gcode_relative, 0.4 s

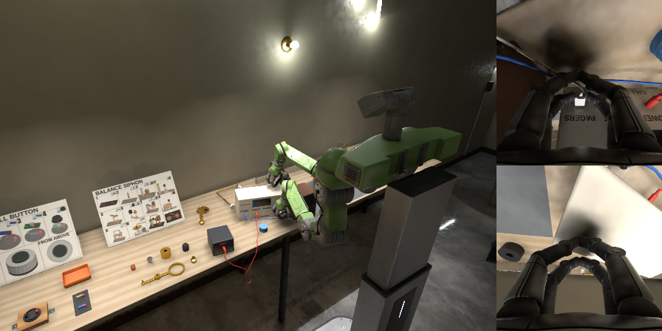R 703 18 169, 26 5 -96, -18 98 0, 0, tips 18 -5 145, 18 4 145, -18 5 146, -18 -5 146. L 566 53 38, 35 -9 -93, 29 96 2, 0, tips 18 4 145, 18 -6 146, -18 -12 145, -18 16 146. Base. Camera -576 934 1085, 77 -45 -45, -51 -86 -1

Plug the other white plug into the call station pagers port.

T1 G91 G1 X0.0 Y-1.0 Z-0.9
T2 G91 G1 X1.6 Y-1.0 Z0.2
